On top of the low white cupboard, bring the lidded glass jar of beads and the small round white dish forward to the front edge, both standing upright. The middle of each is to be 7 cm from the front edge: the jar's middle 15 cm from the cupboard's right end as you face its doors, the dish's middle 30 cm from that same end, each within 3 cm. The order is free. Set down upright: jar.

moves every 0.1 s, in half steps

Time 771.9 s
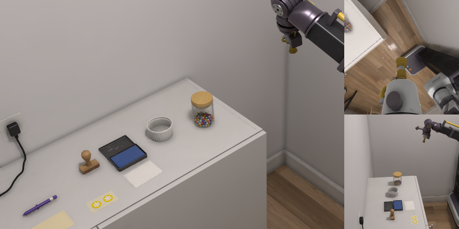C538 R564709580516595526596478519040e573673552

hold
R494502501
R487508506
R469518513497498504500
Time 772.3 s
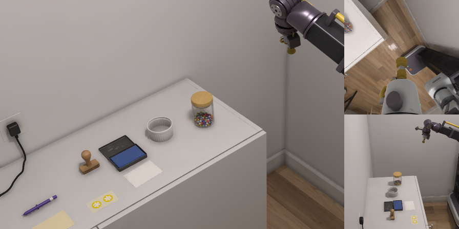C538 R563710581516595526596479519040e572674552

R449530521495496505500
R429540530493494507500
R414550537493494507500
R405552539491494506500
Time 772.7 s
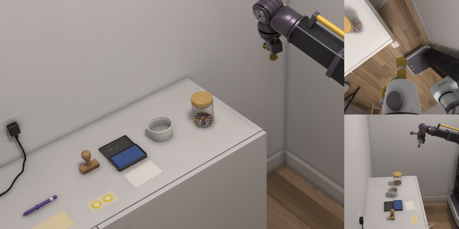C538 R549718587511597522596484523040e562679559

R403556541491494506500
R403556541490492508500
R403556541492492509500
R403554541492494509500
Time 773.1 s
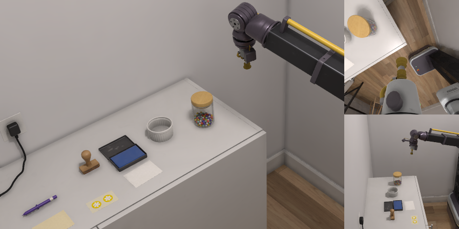C538 R530729595506598516595490528040e547687569

R403554539490494508500
R403554541490494508500
R403556541490492508500
R403556541492494509500
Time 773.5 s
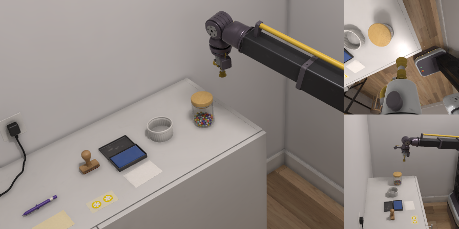C538 R511740603500600510594497533040e531695580

R405556539490494508500
R416558535491494506500
R434560528490494500500
R459554515491496496500
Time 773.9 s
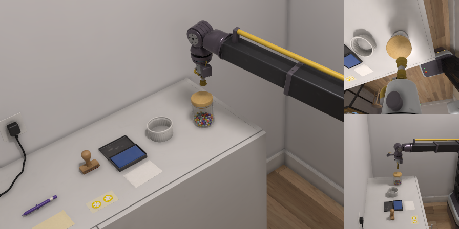C538 R496751609498600503593501537040e517705590

R480540507491500494500
R496524501
hold
hold
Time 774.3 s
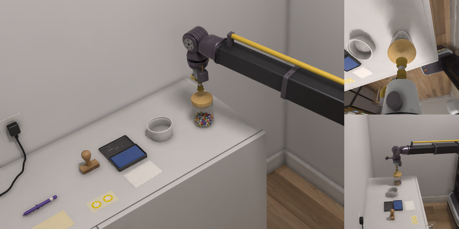C538 R494755610500600500593500536040e513710593

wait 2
R500502500500498500460
R500510498
R500522498
R499532496
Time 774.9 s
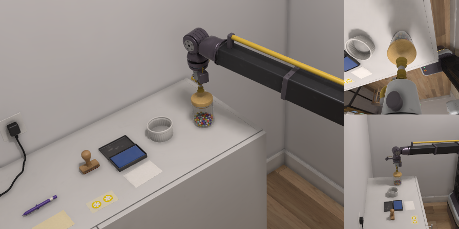C538 R494757609500600500593500537000e513712593

R499536496
R501530496
R500522498
R500512500
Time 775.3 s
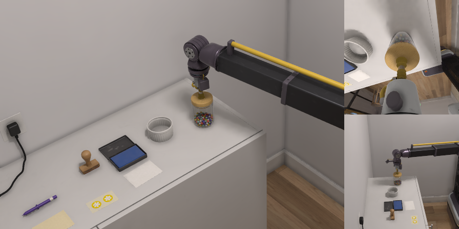C538 R494763609500600500593500537000e513717592

R500504500
R500498500
R500488500
R500468500
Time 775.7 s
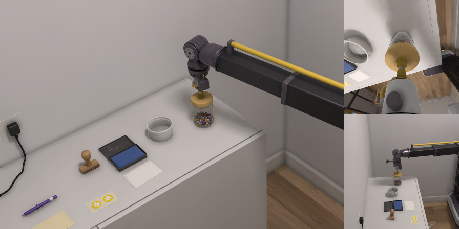C538 R494763609500600500593500537000e513716592

R500452500
R500456500
R500468500
R500480500
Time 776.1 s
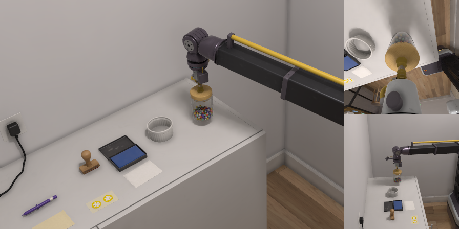C538 R494755609500600500593500537000e513710592

hold
hold
hold
R503498492
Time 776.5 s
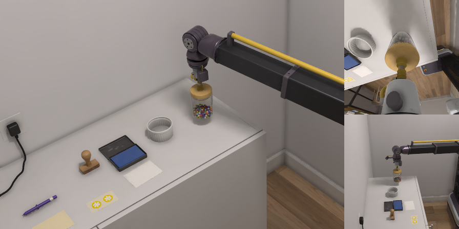C538 R494754609500600500593500537000e513709592

R507498483
R512498466
R519498451
R527498432
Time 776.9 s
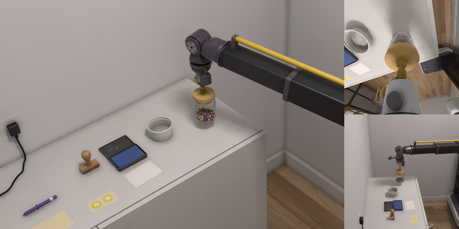C538 R497755602500600500593500537000e515709587

R531498418
R530504414
R526512424
R517528452
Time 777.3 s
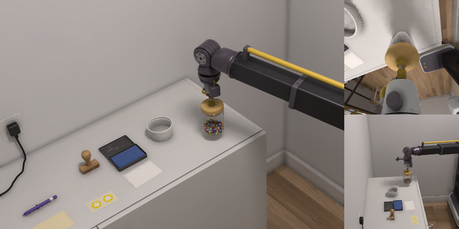C538 R503756586500600500593500537000e522710572

R508538479
R501536496
R500524500
R500512500
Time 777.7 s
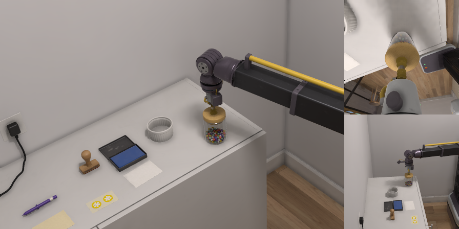C538 R503763585500600500593500537000e523716570

R500508500500500500530
hold
hold
hold
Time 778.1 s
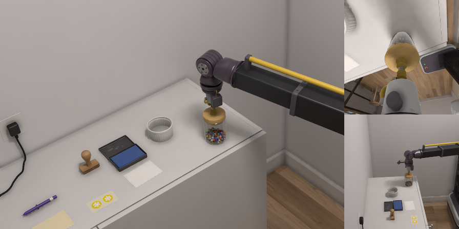C538 R503763585500600500593500537040e523717570

hold
hold
R500490500
R498478502
R483462505505500507500
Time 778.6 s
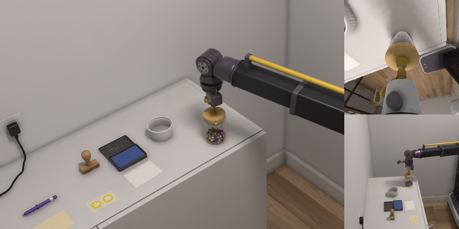C538 R503762585500600500593500537040e523716570

R462456509510500514500
R436464517516500523500
R416480523521500528500
R402496526520500526500
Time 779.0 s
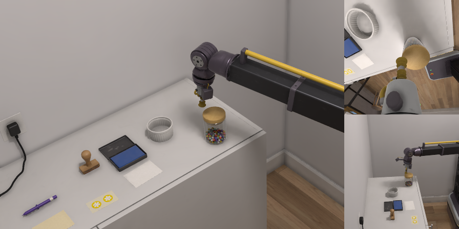C538 R492755588487599510592509537040e518710569

R393504529513500519500
R389516530502500502500
R391526531490500488500
R399540528482500476500
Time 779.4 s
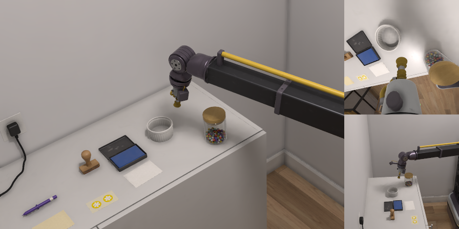C538 R471758594483598512592511538040e500713574

R412550524481500472500
R434564516482500474500
R455568512489500484500
R480558507493500493500
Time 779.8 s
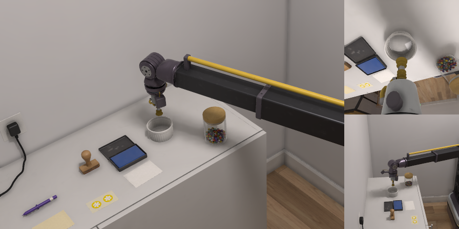C538 R457769598499600501593501537040e478722583

R493540503
R500518500
hold
hold
